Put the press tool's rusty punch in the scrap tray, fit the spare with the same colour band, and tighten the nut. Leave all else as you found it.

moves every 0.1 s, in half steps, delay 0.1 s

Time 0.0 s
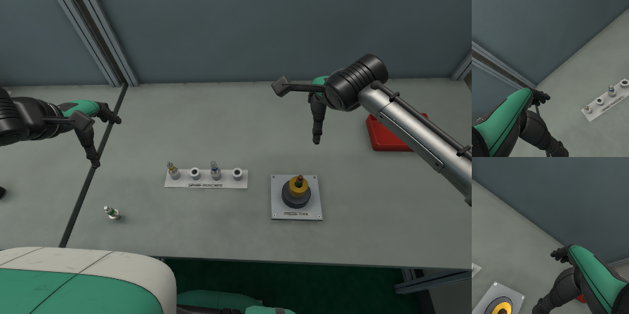C558 R537617346500600500511500599096t515488623i521606624m504606625r487607622l472604602e567568242 L421612334500600500488500401096t515512623i521394624m504394625r487393622l472396602e351615298

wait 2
Li501500500r500511501l500502501
Li502500500m501500500r500542494l502524507
Lm502500500r502564467l506554496
Li502500500r503553448l507562468
Lr502526452l504540454
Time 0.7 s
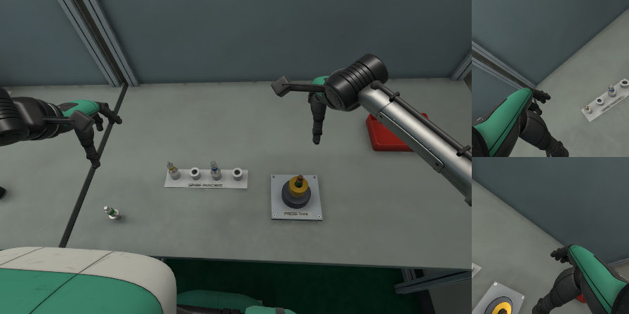C558 R537617346500600500512500599096t515488623i521606624m504606625r487607622l472604602e567568242 L421612334500600500488500401096t515512623i523395624m505394625r488435615l474421609e351615298

Ll502514464
hold
Lr500500498l501500497
R496512490500504500500t500502500i500499500r500497500l500498501 Lr500499499l501500498
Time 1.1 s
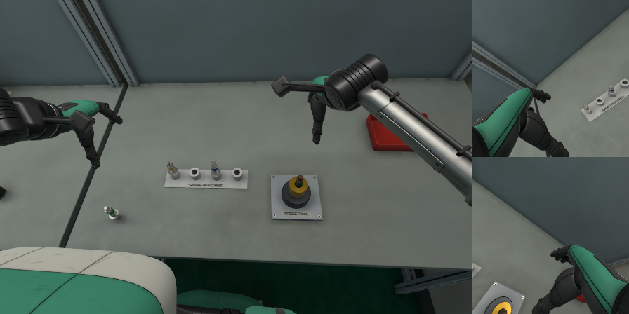C558 R537617346500600500512500599096t515488623i521606624m504606625r487607622l472604602e567568242 L421612334500600500488500401096t515512623i524395624m506394625r490461567l478462564e351615298

R492532473500512500500t500514503i500493502m500496500r500494500l500496502 Ll501500498
R484552452500520500500t500502501i500498501m500497500r500498500l500499501
R480566438500526500500t500504501i500494501m500495500r500495500l500498501 Ll500500498
R476576433500530500500t500502499i500495500m500491500r500495500l500495503
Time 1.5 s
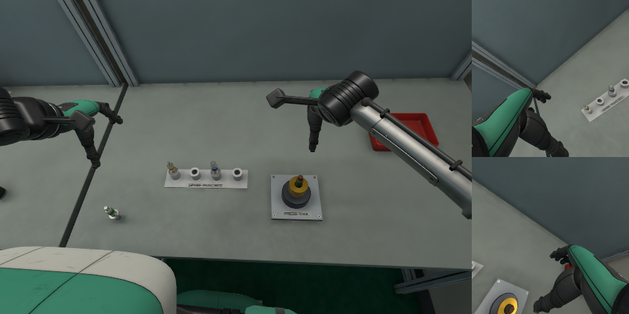C558 R536622341500600500519500598091t515496625i521601626m504604625r487602622l472601604e568569239 L421612335500600500488500401096t515512623i524395624m506394625r490460566l479462562e351615298

R477580435500532500500t500506500m500489500r500490500
R482574449499524499500t500507499i500497499m500495500r500495500l501494503 Ll500499499
R488562468497512500500t500501499i500496500m500496500r500495500l501498501
R495542486499504501500t500501500i500499500m500499500r500498500l500497501
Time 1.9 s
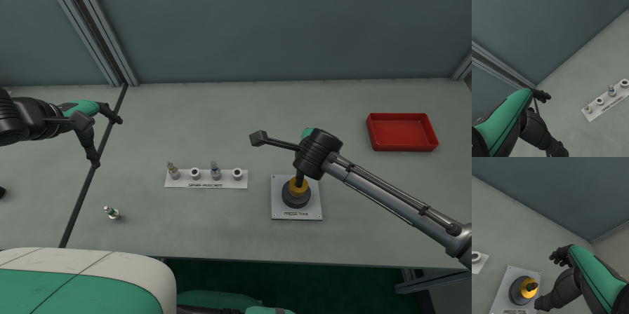C558 R531638328500600501538499592080t515499625i521596626m504594625r488594622l472596606e569570236 L421612334500600500488500401096t515512623i524395624m506394625r490460566l479462560e351615298

Rt500513501i500493501m500494500
Rt500502500i500498500m500499500
R499498499t500509500i500495500m500498500
Rt500496499i500502499l500499501
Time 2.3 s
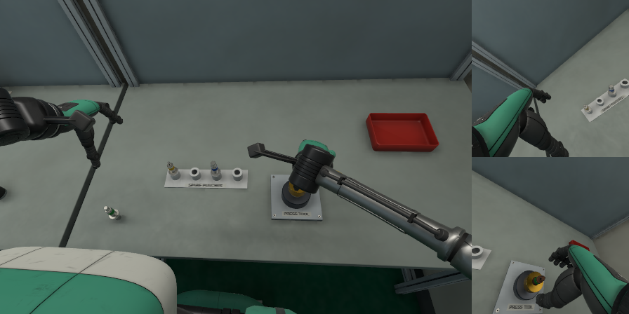C558 R531643326500600500540500592068t515507625i521590626m504590625r488592622l472593607e570571237 L421612334500600500488500401096t515512623i524395624m506394625r490460566l478461560e351615298

R500508500500494500500i500501500r500499500l501498501
R501522501500482500500t500497500i500501500
R501536501500470500500i500498500m500499500r500497500
R503546500500464500500i500500499r500499500
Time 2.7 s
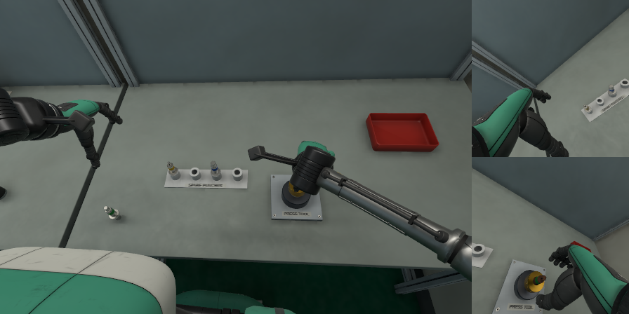C558 R531645326500600500535500594071t515504624i521591626m504590625r488592622l473592608e571573236 L421612334500600500488500401096t515512623i524395624m506394625r490460566l478461560e351615298

R503550500500464500500i500501500r500496500l500498501
R503552500500468500500t500512500i500495501m500497500r500495500l500497501
R501552501500478500500t500501500i500495501r500498500
R500556500t500503500i500495500m500495500r500496500l500497500
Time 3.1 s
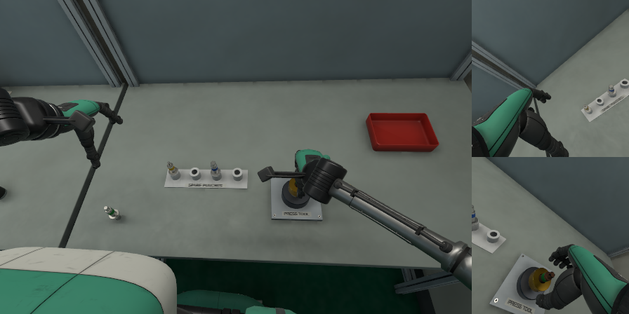C558 R531655326500600499511501599068t515506625i521590625m504589625r488588622l473590609e575581235 L421612334500600500488500401096t515512623i524395624m506394625r490460566l478461560e351615298

R482542489t500500499i500498499m500495500r500496500l500496500
R458518473i500497500
R459500493t500506500i500497500
R485498537t501520498i500489500m500492499r500495500l500496500
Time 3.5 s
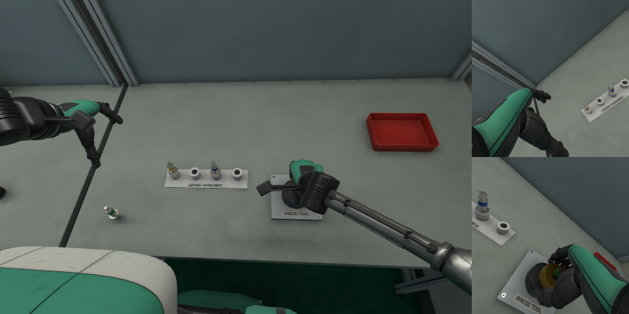C558 R528663325500600500507500600060t515510624i521585625m504586626r488583622l473585609e576583238 L421612335500600500488500401096t515512623i524395624m506394625r490460566l478461560e351615298

R528498550500498500500t502531494i500484498m500488498r501496500
R575498527t500495500i500501500m500499500r500500499l500501500
R583500485t494491500m500504500r500502500e528546427
R554504449t484491501m500506501e523540415 L507498499
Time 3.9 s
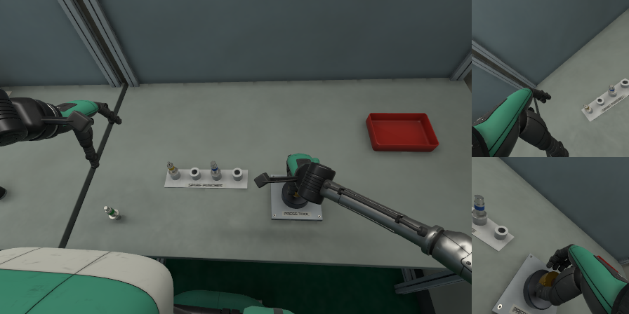C558 R529663330499600499506501600042t531517624i521572625m504577624r488581622l473582609e574582241 L420612334500600500488500401096t515512623i524395624m506394625r490460566l478461560e351615298

R486506448t487501500e508512458
R424500474t497501500e491474526
R418496516t500502500e476454575
R453496552i502490500m501497500e470454583
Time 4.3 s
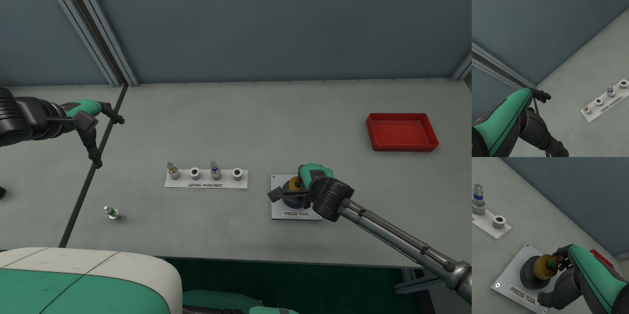C558 R532664323500600501507499600064t513509624i519591625m503585626r488583622l473585609e577585233 L423612334500600500488500401096t515512623i524395624m506394625r490460566l478461560e351615298

R519494555m501493500r500499500
R578492527501500501500i500499500m500498500
R585496481i500501500
R546498446t492510500m500501500e523536415
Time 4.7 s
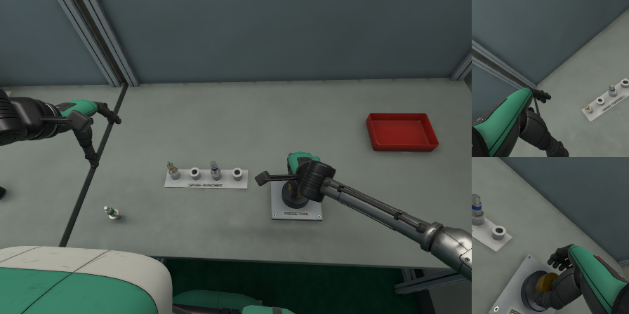C558 R531663331500600499506501600064t522502624i521581625m504582626r487583622l473585609e574580241 L420612334500600500488500401096t515512623i524395624m506394625r490460566l478461560e351615298

R474502443e510518457
R421500471t499502500e494490524
R418502514e480470574
R453502550i501490500
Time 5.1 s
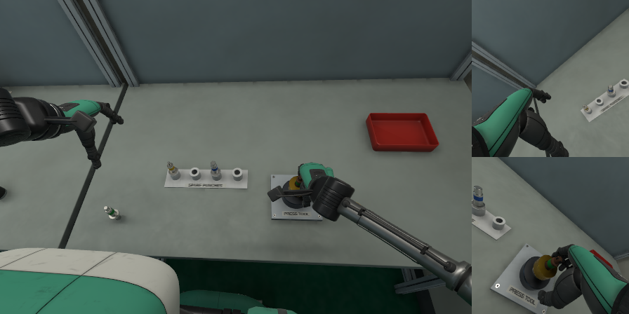C558 R532663323500600501507499600061t514512624i520591625m503586626r487583622l473585609e577585233 L422612334500600500488500401096t515512623i524395624m506394625r490460566l478461560e351615298

R517498555i500496500m501493499
R573494531i500499500m500498500
R584496487i500501500
R550498448t492510500m500501500e523540415
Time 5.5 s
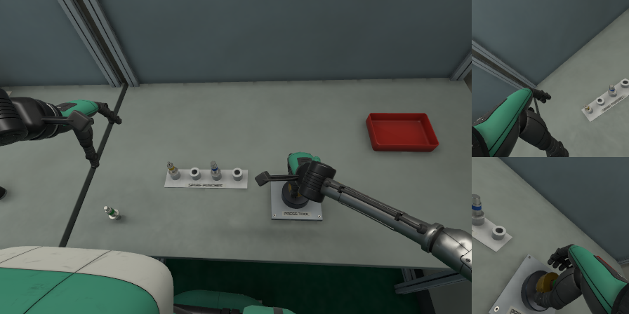C558 R531663331500600499506501600064t522502624i521581625m504582625r487583622l473585609e574581241 L421612334500600500488500401096t515512623i524395624m506394625r490460566l478461560e351615298

R481502442t497507500e511522450
R427496472t500502500e496492517
R417496512t501500500e482466570
R448498546t501499500i501491501m500498500
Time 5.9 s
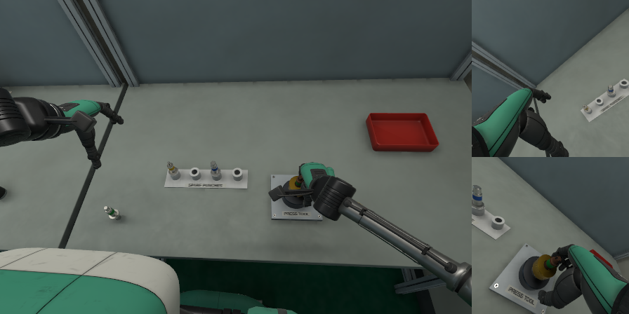C558 R533663323500600501507499600060t514512624i520590625m504584625r487583622l473585609e577586232 L422612334500600500488500401096t515512623i524395624m506394625r490460566l478461560e351615298

R507498553m501494500
R568496531i500499500m500498500
R584496489
R555498451t492508500e522536416
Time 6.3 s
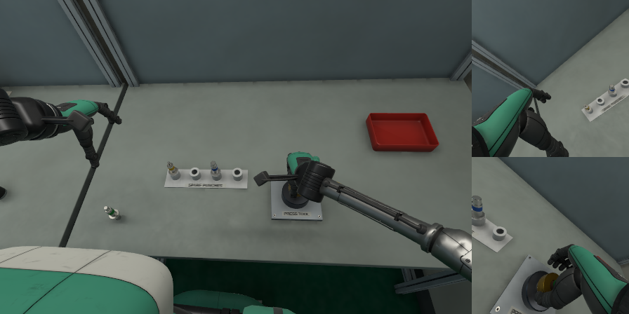C558 R530663331500600499506501600063t522504624i521581626m504582625r487583622l473585609e574581241 L420612334500600500488500401096t515512623i524395624m506394625r490460566l478461560e351615298

R492502443t496508500m500501500e512522444
R437500465t499502500e501504501
R418500501e488478559
R444504539t501499500
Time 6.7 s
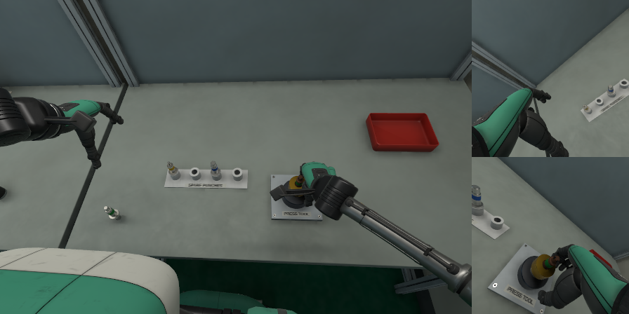C558 R533662323500600501507499600059t514512624i519590625m504583625r487583622l473585609e577586231 L422612334500600500488500401096t515512623i524395624m506394625r490460566l478461560e351615298

R497504556i501493500m501493499
R558500542i500499500
R587500514m500499500
R566500503t493508500
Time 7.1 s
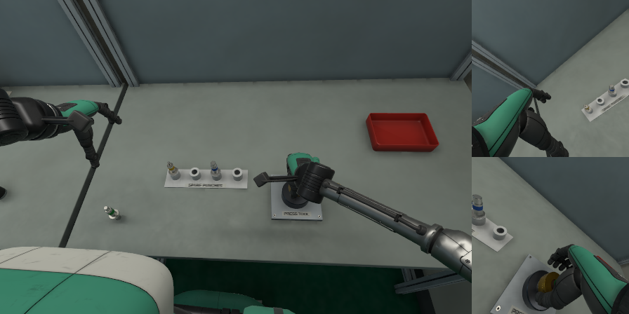C558 R530663331500600499506501600063t521504624i521581625m504582625r487583622l473585609e574581242 L421612334500600500488500401096t515512623i524395624m506394625r490460566l478461560e351614297

R527500503t495512500
Rt499504500
Rt500501500
R499498499t501499500
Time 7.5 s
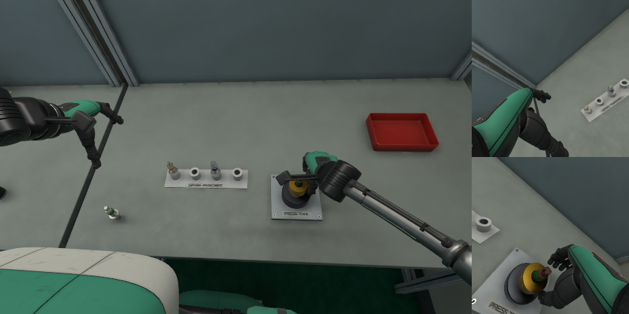C558 R539663331500600500506500600055t514512624i521582625m504582625r487583622l473585609e576585237 L422612334500600500488500401096t515512623i524395624m506394625r490460566l478461560e351614298

hold
R503500497t501499500
R500498497
R499498499
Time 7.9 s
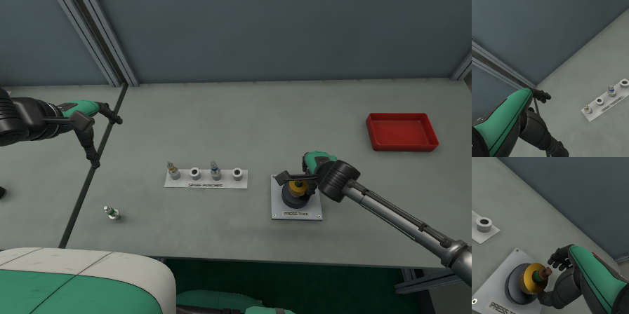C558 R539663331500600500506500600055t515511624i521582625m504582625r487583622l473585609e576585237 L421612334500600500488500401096t515512623i524395624m506394625r490460566l478461560e351614298

hold
hold
R494498463e506514465
R477498432e502498448
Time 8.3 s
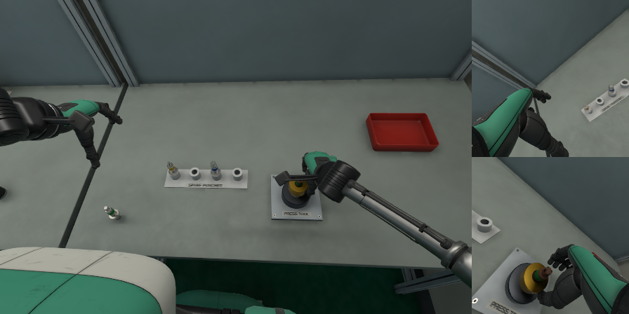C558 R538663331500600500506500600056t515511624i521582625m504582625r487583622l473585609e577585236 L421612334500600500488500401096t515512623i524395624m506394625r490460566l478461560e351614298

R440496444e500494482
R415498482e486474550
R429502528e478464581
R473502554i501488500
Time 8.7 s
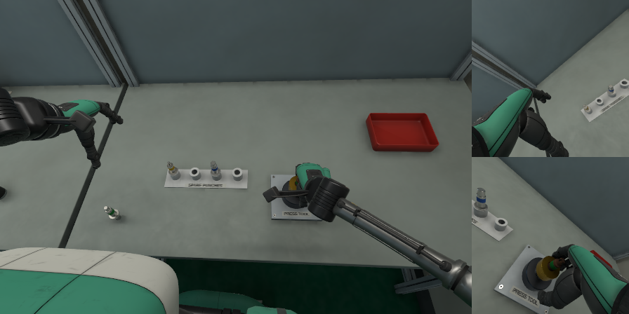C558 R530663323500600501507499600064t515511624i520591625m502590626r487583622l473585609e576584234 L422612334500600500488500401096t515512623i524395624m506394625r490460566l478461560e351615298

R538498546i500497500m501494499
R583494512i500500501m500499500
R571498466i500502500e529548418
R522502440t494508500i500501500e516526427
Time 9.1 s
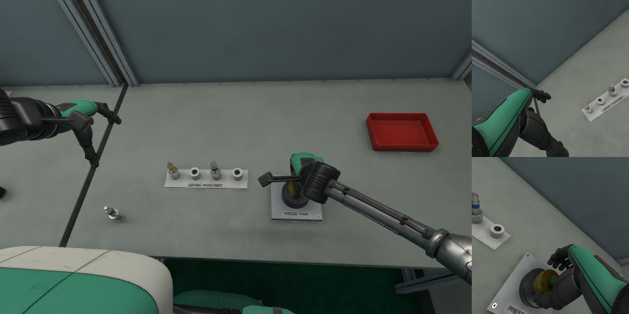C558 R533663329500600499507501600062t520505624i521581625m504582625r487583622l473585609e575582238 L420612334500600500488500401096t515512623i524395624m506394625r490460566l478461560e351615298

R456504451t498503500e504514480
R417500482t500501500e492488539
R426500523i502492500e480470577
R466500552i502487500e473458578
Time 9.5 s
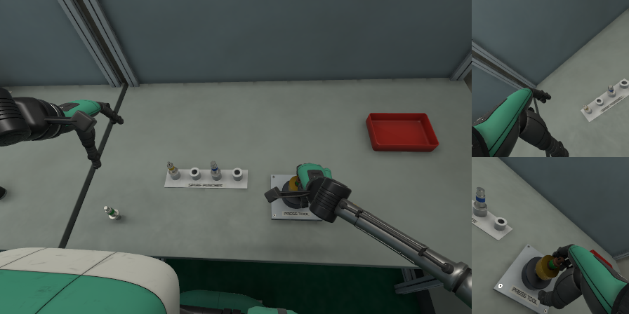C558 R531663323500600501508499600064t514512624i520593625m502589626r487583622l473585609e577585233 L422612334500600500488500401096t515512623i524395624m506394625r490460566l478461560e351615298

R530498549i500496500m501492499
R580496520i500500501m500498500
R575498473i500501500m501500500e523536426
R532500440t494508500i500501500m500501500e515524420
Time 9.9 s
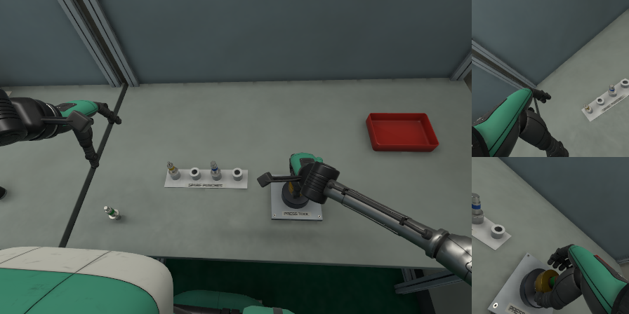C558 R532662330500600499507501600061t520505624i521581625m504581625r487583622l473585609e575582239 L420612334500600500488500401096t515512623i524395624m506394625r490460566l478461560e351615298

R471500446t498503500m500501500e509522459
R431496476t500501500e508532515
R418498504
R443498532i502487501
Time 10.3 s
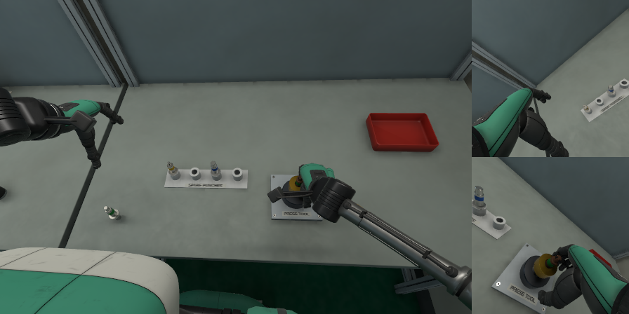C558 R532662322501600501507499600063t514512624i519593625m503587626r487583622l473585609e578588231 L422612334500600500488500401096t515512623i524395624m506394625r490460566l478461560e351615298

R487500554i501490500m502490499
R547500544i500498500m501494499
R584502513i500501500m500499500
R571502480t496502500
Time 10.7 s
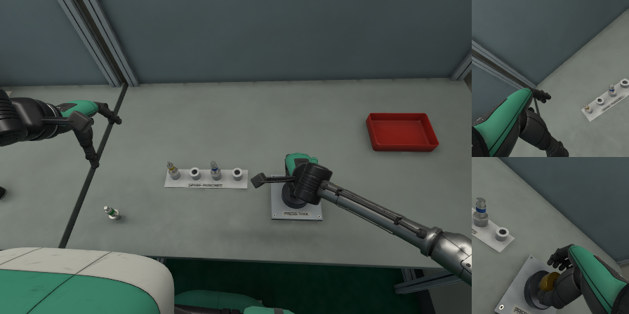C558 R528662330501600499506501600056t519509624i521580625m504581625r487583622l473585609e575583241 L421612334500600500488500401096t515512623i524395624m506394625r490460566l478461560e351615298

R529502463t494508500i500502500
R497500454t498503500m500501500
R475498463t500501500e509548468
R462498478e510598494
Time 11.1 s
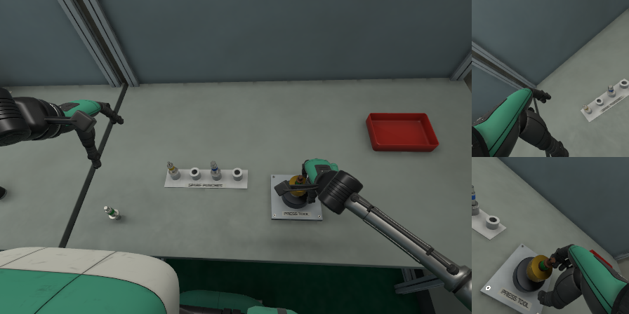C558 R537663324499600500506500600055t514512624i521582625m504582625r487583622l473585609e580596228 L422612334500600500488500401096t515512623i524395624m506394625r490460566l478461560e351615298

R445502493i501496500e502658520
R435500496i502489500e489658536
R440500508i501486501e477624552
R469500538i501488500m501489500
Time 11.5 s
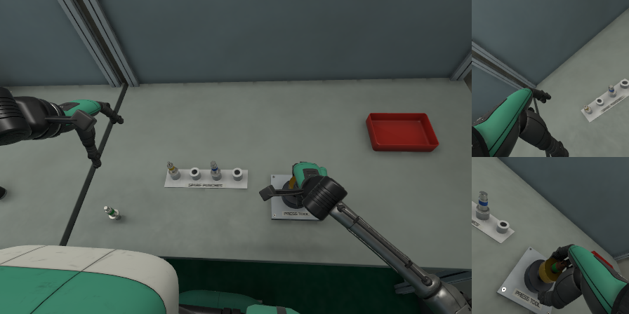C558 R529662323500600501507499600064t515512624i521589625m503591625r487584622l473585609e580620230 L422612335500600500488500401096t515512623i524395624m506394625r490460566l478461560e351615298

R511500554i500496500m501489499r502495500
R566502538i500502500m500497500
R585502499m500501500r500499500
R559500461t494505500i500503500
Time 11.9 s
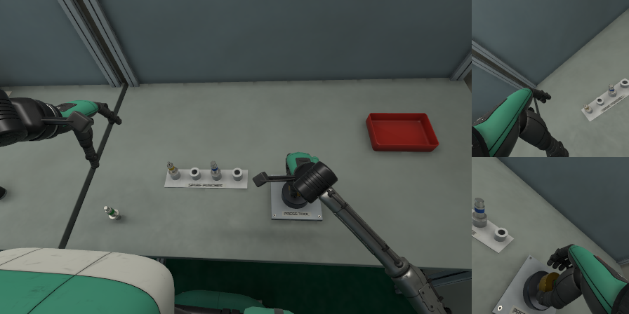C558 R529662330500600500506501600058t521507624i521579625m504580625r488583622l473585609e576631237 L421612334500600500488500401096t515512623i524395624m506394625r490460566l478461560e351615298

R509500441t495508500e516320443
R459500454t499502500
R429498483e494580527
R420500512e482658558
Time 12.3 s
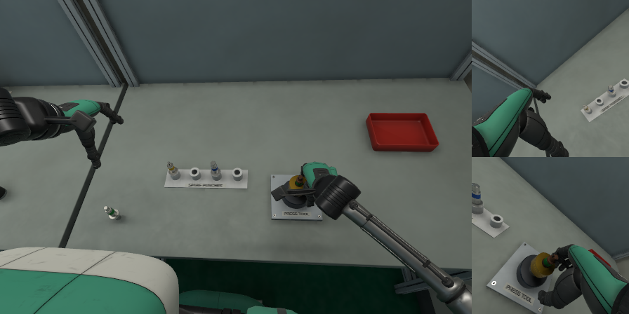C558 R535662322501600500507500600059t514512624i520590625m504582625r487583622l473585609e581606227 L422612334500600500488500401096t515512623i524395624m506394625r490460566l478461560e351615298

R452498543i501486501
R505500554i500494500m501491499
R562500536i500499500m500497500
R581498498i500502500m500499500
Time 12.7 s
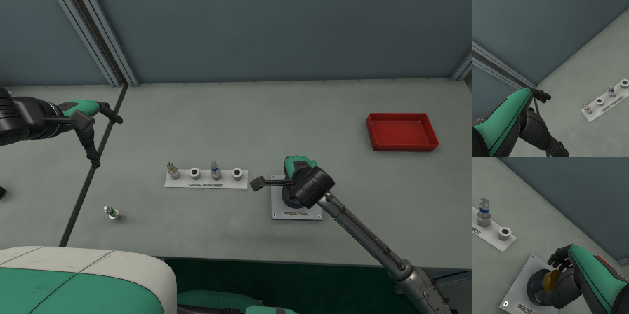C558 R527662329500600500507500600055t515512624i521580625m504582625r487583622l473585609e577630238 L421612334500600500488500401096t515512623i524395624m506394625r490460566l478461560e351614298

R556494455m500501500
R497496439t496508500m500501500
R432500459t500502500e500500506
R409500500e487630557
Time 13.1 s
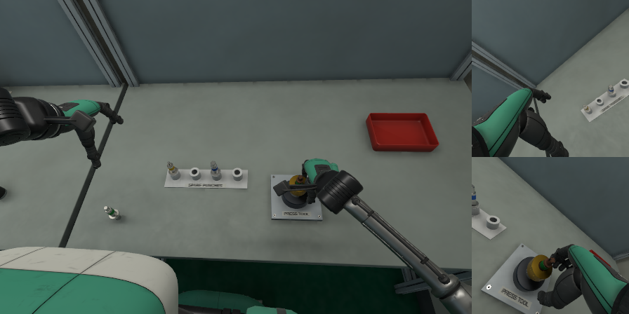C558 R536662323500600500507500600056t515511624i521584625m504582625r487583622l473585609e581607227 L422612334500600500488500401096t515512623i524395624m506394625r490460566l478461560e351614298

R434500543t501499500i502488500e474646582
R491500556i501491500m502491500r501498500e477582558
R556500539i500498500
R583500509i500501500m500499500
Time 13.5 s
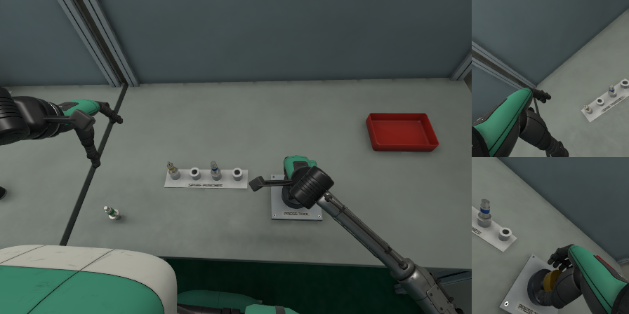C558 R526662329500600500507500600055t515512624i521581625m504583625r487583622l473585609e577628238 L421612335500600500488500401096t515512623i524395624m506394625r490460566l478461560e351614298

R567498500
Rt497509500m500501500
Rt499503500m500501500
Rt500501500
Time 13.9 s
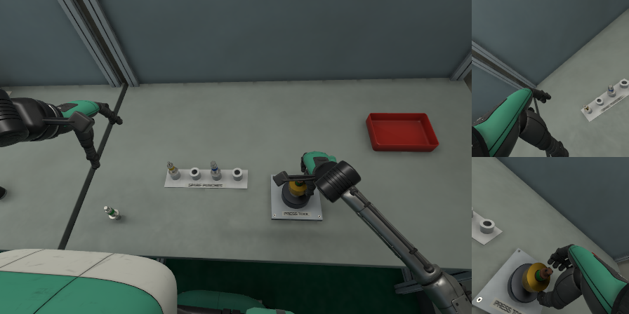C558 R537662330500600500506500600056t515511624i521582625m504582625r488583622l473585609e580620232 L422612334500600500488500401096t515512623i524395624m506394625r490460566l478461560e351614297

hold
R500498497
R499498474
R491500441
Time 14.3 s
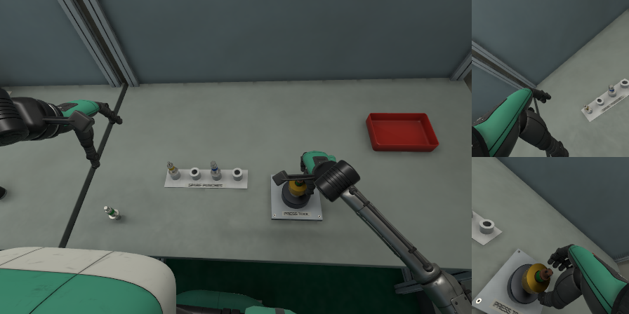C558 R537662330500600500506500600056t514511624i521582625m504583625r488583622l473585609e580620232 L421612334500600500488500401096t515512623i524395624m506394625r490460566l478461560e351614298

R458500441
R418500471e494564527
R417502518e483648568
R454502554i501486501m501492499
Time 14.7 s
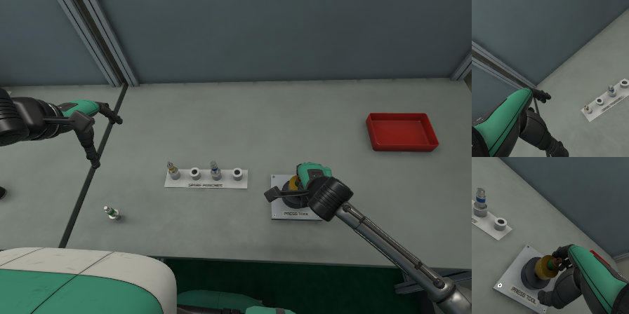C558 R531662322501600501507499600065t515511624i520593624m503590626r488583622l473585609e581613229 L421612334500600500488500401096t515512623i524395624m506394625r490460566l478461560e351614298

R515498556i500496500m500491499
R570494531i500499500m500498500
R580494488i500502500
R550494451t494508500
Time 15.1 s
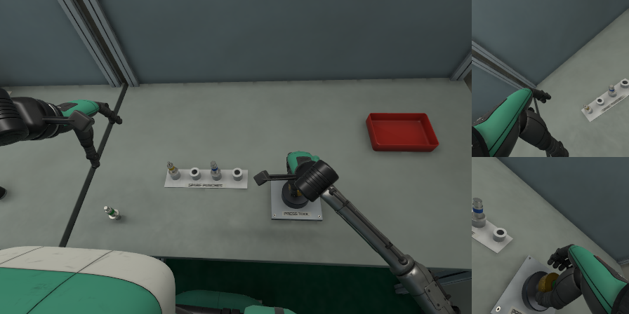C558 R530662330500600499506501600062t520504624i521581625m504581625r488583622l473585609e578627237 L421612334500600500488500401096t515512623i524395624m506394625r490460566l478461560e351614298

R496498453t499506500i500497500m500498500r500499500l500499500
R459498493t501514499i500490499m500495499
R456496523t502524497i500481498m500490499r500491500l500490500
R473498518t500499500i500497500m500501500r500500499l499500500
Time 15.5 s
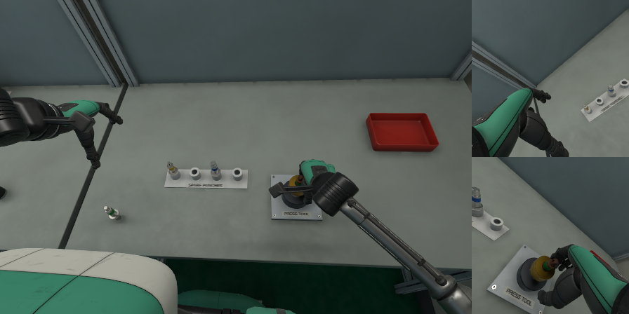C558 R534661324500600500507500600053t515513624i521584625m504580625r488582622l473584609e580614229 L421612334500600500488500401096t515512623i524395624m506394625r490460566l478461560e351614298

Rt500493500m500504500r500501500l500502500
Rt501494500i500506500m500506500
Rt501517498i500490499m500494500r500492500l500493500
Rt503535491i500479496m500488498r500490500l500489500
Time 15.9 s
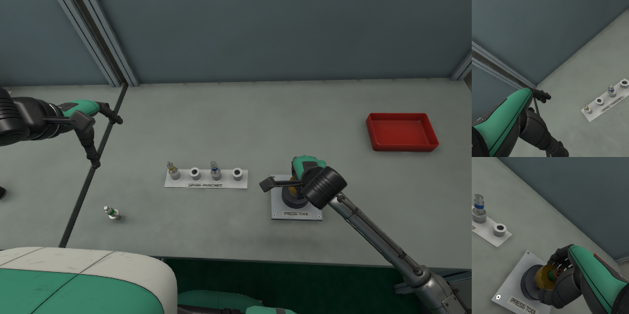C558 R530661326500600500506500600053t515513624i521580625m504581625r488581622l472584609e579623233 L421612334500600500488500401096t515512623i524395624m506394625r490460566l478461560e351614298

Rt500501500i500499500m500499500r500499500l500500499
Rt501510499i500496500m500499500r500498500l500500499
Rt502526494i499487498m501494499r500499500l500499500
Rt504543485i499478495m501488498
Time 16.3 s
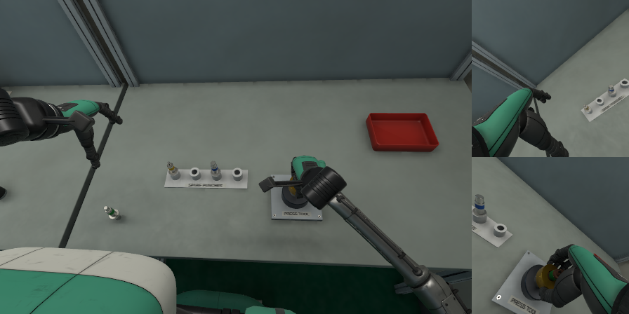C558 R530661327500600500506500600045t515517624i521577625m504578625r488576622l472579609e579623233 L421612334500600500488500401096t515512623i524395624m506394625r490460566l478461560e351614298

Rt504544483i499477494m500488497
R501496501t505544482i499475493m500486496r500498500l500497500
R501494501r500498500
R500490503
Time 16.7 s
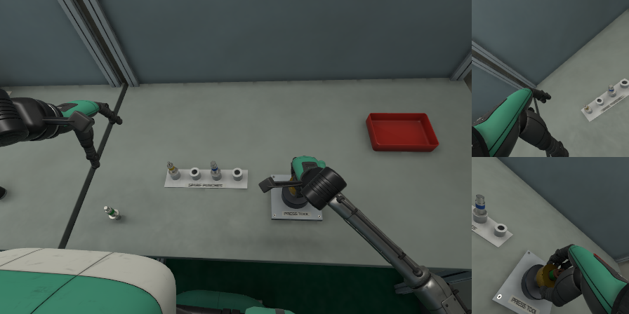C558 R530661326500600500506500600041t515520624i522576625m503578625r488572622l472574609e579623233 L421612334500600500488500401096t515512623i524395624m506394625r490460566l478461560e351614298

R500488503
hold
hold
hold
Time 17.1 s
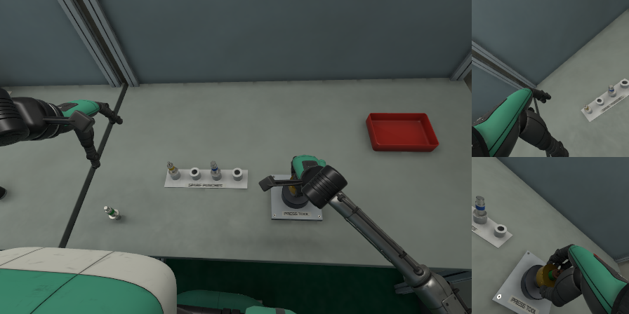C558 R530660326500600500506500600041t515521624i522576625m503578625r488571622l472573609e579623234 L421612334500600500488500401096t515512623i524395624m506394625r490460566l478461560e351614298

R501472501 L492512494500510500500t500497501i500503501m500501500e477500480
R501448501 L484526488500520500500t500488503i500509503m500506501r500500498l501500498e454500458
R500428500 L474538480500530500500t500496501i500506501m500505500r501500500l501500500e440506438
R504422499 L470544476500534500500t500495500i500505500m500507500
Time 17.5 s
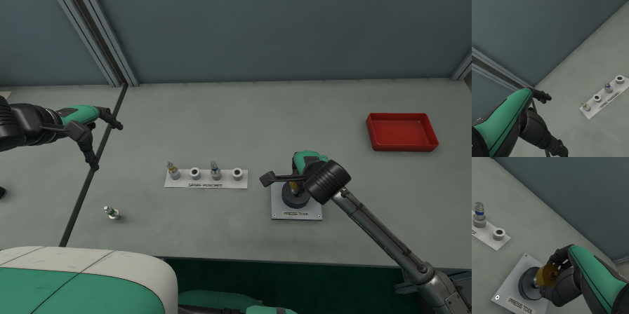C558 R530654326500600500506500600041t515521624i522576625m503578625r488571622l472573609e579623234 L419615333500600500479500402093t515506625i524400626m506397626r490460565l479461559e346614294

R529424493 L470546473500536500500t500498499i500501499r500500501l500500501
R556436488 L473544473499536499500t500496500i500502500m500506500
R566468484 L479536476499532499500t500495500i500504500
R562498485e495344422 L481528482500524500500t500495500m500505500
